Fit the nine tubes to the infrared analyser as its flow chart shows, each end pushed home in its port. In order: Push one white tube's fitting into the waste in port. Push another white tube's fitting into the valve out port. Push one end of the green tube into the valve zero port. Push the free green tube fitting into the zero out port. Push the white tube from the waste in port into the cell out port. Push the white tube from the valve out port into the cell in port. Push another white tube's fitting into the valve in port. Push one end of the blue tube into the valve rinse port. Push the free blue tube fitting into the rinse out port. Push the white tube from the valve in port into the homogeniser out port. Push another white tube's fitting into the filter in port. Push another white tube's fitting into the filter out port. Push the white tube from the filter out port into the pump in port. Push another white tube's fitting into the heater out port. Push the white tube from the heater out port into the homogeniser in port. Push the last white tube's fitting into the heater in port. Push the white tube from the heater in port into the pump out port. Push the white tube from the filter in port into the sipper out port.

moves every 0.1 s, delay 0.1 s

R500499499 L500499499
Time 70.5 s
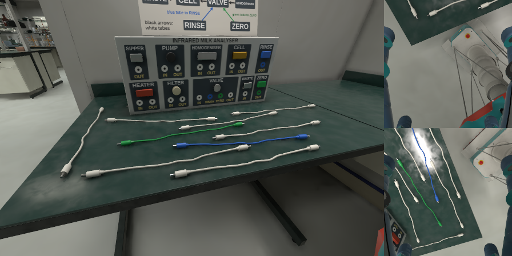C529 R545459322500600500421500439126t500427623i572500623m500572623r428500623e608440318 L459465302500600500579500561126t500573623i573500623m500427623r427500623e422437245 E463529

E499490
E496465
E493436
E490418
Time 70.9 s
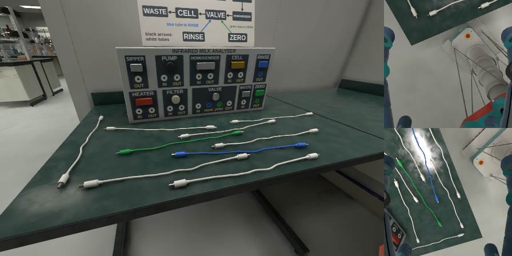C525 R544461322500600500421500438126t500427623i572500623m500572623r428500623e607442319 L458467301500600500579500562126t500573623i573500623m500427623r427500623e421438244 E462524

E491422
E494446
hold
hold
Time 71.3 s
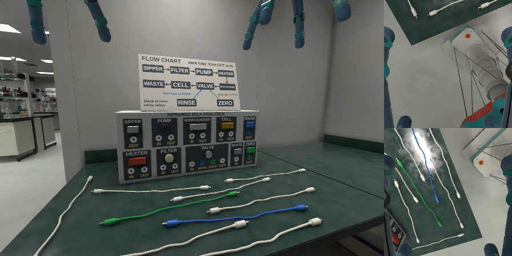C507 R541468323500600500423500436126t500427623i572500623m500572623r428500623e604449322 L455474300500600500577500564126t500573623i573500623m500427623r427500623e421445241 E460507

hold
hold
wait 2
R496503499498502501500t500502500i498500500m500498500r502500500 L496499493t500498500i498500500m500502500r502500500e492496494
R489509499496504502500t500507502i490500503m500490503r510500503 L491501485t500493502i490500503m500510503r510500503e482493486
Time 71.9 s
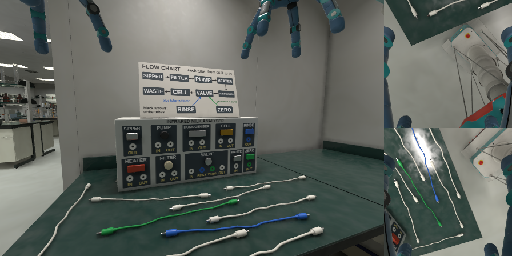C506 R540469323500600499423499436126t500428623i572500623m500572623r428500623e604450322 L455474299500600500577500564126t500573623i573500623m500427623r427500623e419445240 E460506

R481515499494506504500t500503500i497500500m500497500r503500500 L484503477t500497500i497500500m500503500r503500500e474490478
R476519499492508505500t500504499i497500499m500497499r503500499 L479505471t500496499i497500499m500503499r503500499e469489472
R475521499490509505500t500502499i499500498m500499498r501500498 L478506469t500498499i499500499m500501499r501500499
R475521498490509505500t500506499i494500499m500494499r506500499 L478506469t500494499i494500499m500506499r506500499
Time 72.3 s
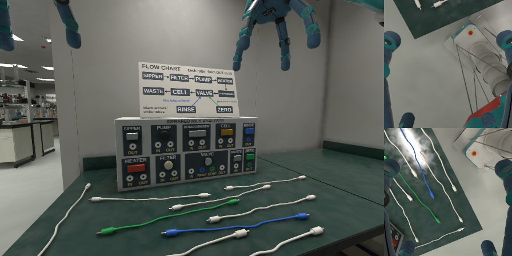C506 R533475323495599491418490443121t500432624i567500624m500567624r433500624e602451324 L449476291500600500577500564121t500568624i567500624m500433624r433500624e410442232 E460506

R474522498491510505500t500507501i496500501m500496501r504500501 L478505469t500493501i496500501m500504501r504500501
R474521498491510505500t500513502i479500502m500479502r521500502 L478504469t500487502i479500502m500521502r521500502
R474520498491509505500t500503500i494500500m500494500r506500500 L478505468t500497500i495500500m500505500r505500500e476502470
R475519498491509505500t500506499i492500499m500492499r508500499 L478506468t500494499i492500499m500508499r508500499
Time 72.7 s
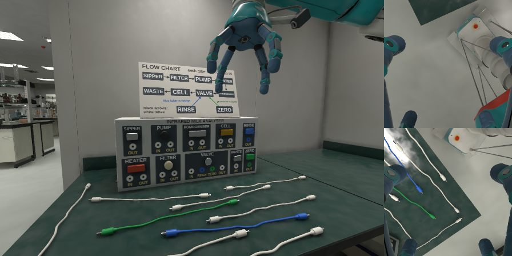C506 R519487322484596476412475460097t500444625i554500625m500554625r446500625e597455329 L438480275500600500577500564098t500556624i555500625m500445625r445500625e394444217 E460506

R475520499491509505500t500504498i501500498m500501498r499500498 L479506469t500496499i496500498m500504498r504500498
R474521500491509506500t500507499i495500499m500495499r505500499 L480505469t500493500
R474521499491509506500t500508500 L480504469t500492499i497500499m500503499r503500499
R475521498491509505500t500509500i492500500m500492500r508500500 L479505469t500491500i495500500m500505500r505500500
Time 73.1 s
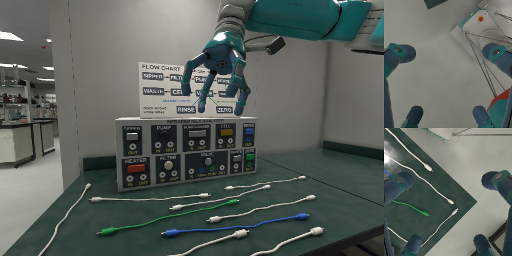C506 R509495322474591467410465474089t500448623i551500623m500551623r449500623e594458332 L429483263500600500577500564088t500552623i550500623m500450623r450500623e388446206 E460506

R475521498491509505500t500508500i495500500m500495500r505500500 L477505468t500492500i495500500m500505500r505500500
R475521498491509505500t500506500i492500500m500492500r508500500 L476505468t500493500i491500500m500509500r509500500
R475521499491509505500t500504500i495500500m500495500r505500500 L477505469i490500500m500510500r510500500
R475521499491509505500t500508500i492500500m500492500r508500500 L478505469t500492500
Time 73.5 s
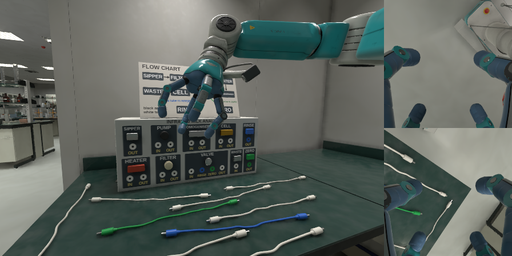C506 R496506321461582458411455495070t500459623i543500623m500543623r457500623e588465337 L418486248500600500577500564070t500541623i542500623m500458623r458500623e380450186 E460506

R475521498491509505500t500503499i495500499m500495499r505500499 L479505469t500495500i495500500m500505500r505500500
R476520497491509505500t500513497i481500495m500481495r519500495 L479505469t500492500i495500500m500505500r505500500e500503459
R479518498492509505500t500504500i494500500m500494500r506500500 L481504471i495500500m500505500r505500500
R482515498493508504500t500503501i497500501m500497501r503500501 L484503475t500495500i495500500m500505500r505500500
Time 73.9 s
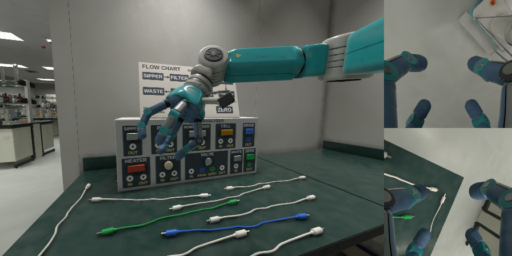C506 R486515320451574454414450511055t500466622i534500622m500534622r466500622e584471339 L409489236500600500577500564057t500534623i536500623m500464623r464500623e379452172 E460506

R486511499495506503500t500501502i499500502m500499502r501500502 L488502482t500495500i495500500m500505500r505500500
R490507499497504502500t500503501i497500501m500497501r503500501 L492501488i495500500m500505500r505500500
R495503500t500503500 L496500494t500498499i496500499m500504499r504500499
R499499500499500501500t500511496i485500495m500485495r515500495 Lt500490496i485500495m500515495r515500495
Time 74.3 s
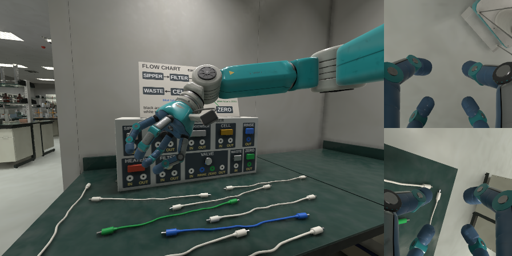C506 R478520320443567453418448524044t500471623i529500623m500529623r471500623e581476341 L403490228500600500577500564043t500527623i529500623m500471623r471500623e380453161 E460506

Rt500501500i499500500m500499500r501500500 Lt500499500i498500500m500502500r502500500
R501498499t500508498i488500496m500488496r512500496 Lt500495499i492500498m500508498r508500498
Rt500497502i505500502m500505502r495500502 Lt500505502i505500502m500495502r495500502
Rt500497501
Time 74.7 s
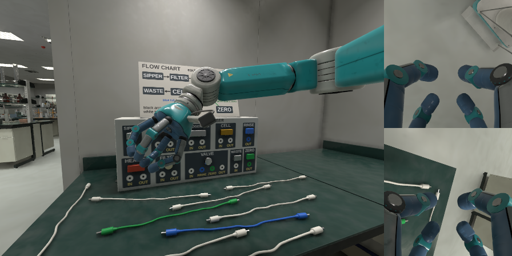C506 R478520320443567452418447524032t500476622i522500621m500522621r478500621e581477341 L403490228500600500577500564032t500523622i523500622m500477622r477500622e380453161 E460506

R501498499 L501497499
R501497499i504500501
hold
hold
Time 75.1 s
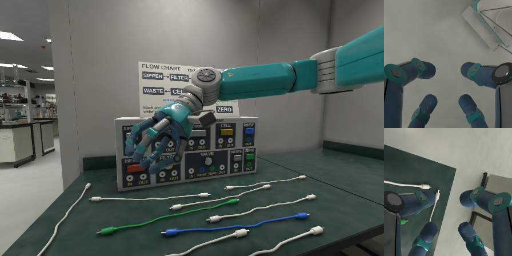C506 R478520320443567452418447524039t500473623i526500623m500526623r474500623e581476341 L403490228500600500577500564040t500527623i526500623m500474623r474500623e380453161 E460506

Rm500501500r499500500
hold
B500500498
B500500493
B500500485
R501498499 B500500477
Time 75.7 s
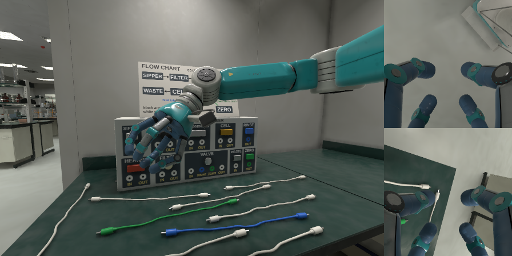C506 R478520320443567452418447524040t500473623i527500623m500527623r473500623e581476341 L403490228500600500577500564040t500527623i526500623m500474623r474500623e380453161 E460506

R502498499 L502498499 B500499470
L501498500 B500498463
B500497457
B500496451
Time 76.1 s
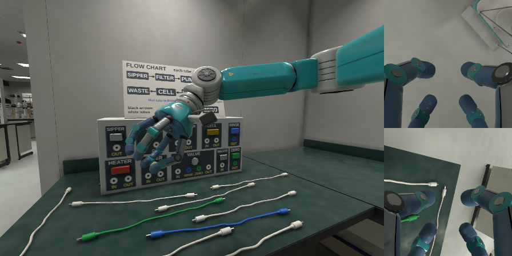C506 R478520320443567452418447524040t500473623i527500623m500527623r473500623e581476341 L403490228500600500577500564040t500527623i526500623m500474623r474500623e380453161 E460506

B500495446
R501498500 B500493441
L501499501 B500491435
R501499500 B500489431
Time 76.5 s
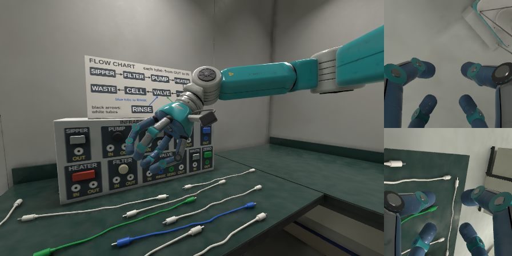C506 R479520320443567452418447524040t500473623i527500623m500527623r473500623e581476341 L403490228500600500577500564040t500527623i526500623m500474623r474500623e380453161 E460506

B500487429
B499485428
L500498500 B499482427
B499479423
